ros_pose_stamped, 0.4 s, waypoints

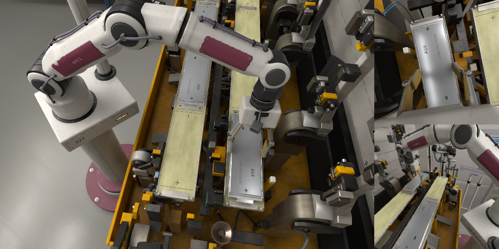R 569 360 338, 21 -21 -96, -71 -71 0, 92. Camera 713 14 1014, -41 32 -85, 60 80 1
pose: {position: {x: 0.5693, y: 0.3602, z: 0.3382}, orientation: {x: 0.913, y: -0.379, z: 0.138, w: 0.058}}
gripper: {position: 0.0915}

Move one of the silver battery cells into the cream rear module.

pose: {position: {x: 0.5693, y: 0.3602, z: 0.3252}, orientation: {x: 0.913, y: -0.379, z: 0.138, w: 0.058}}
gripper: {position: 0.0799}
